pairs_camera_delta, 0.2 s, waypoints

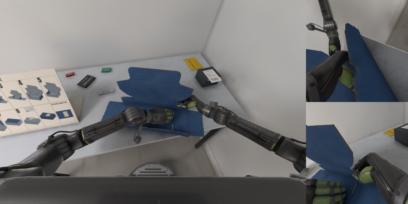R 147 10 673, -89 20 41, 4 -86 51, 0, tips 15 39 124, 23 52 125, 3 51 124, -12 48 121, -27 49 108. L 37 93 670, 7 8 99, -100 -4 8, 96, tips 13 12 122, 21 -105 124, 5 -106 125, -13 -107 122, -28 -104 102. Base. Head 0 55. Camera 1417, 0 -57 -82

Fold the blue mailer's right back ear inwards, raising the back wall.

R: position x=+1 y=-6 z=+4 rotation rx=-10.2 ry=+2.7 rz=+7.1 thumb thumb_x=+3 thumb_y=+36 thumb_z=-20 index index_x=-4 index_y=-18 index_z=-9 middle middle_x=+1 middle_y=-6 middle_z=-3 ring ring_x=+0 ring_y=-4 ring_z=-2 little little_x=+0 little_y=+0 little_z=+0 | L: position x=-6 y=+5 z=+11 rotation rx=-0.4 ry=-1.3 rz=+0.1 grip=-8 thumb thumb_x=+6 thumb_y=-4 thumb_z=+1 index index_x=+2 index_y=+13 index_z=+4 middle middle_x=+0 middle_y=+0 middle_z=+0 ring ring_x=+0 ring_y=+0 ring_z=+0 little little_x=+0 little_y=+0 little_z=+0 | base forward=+0 left=-1 turn_left=+0.0
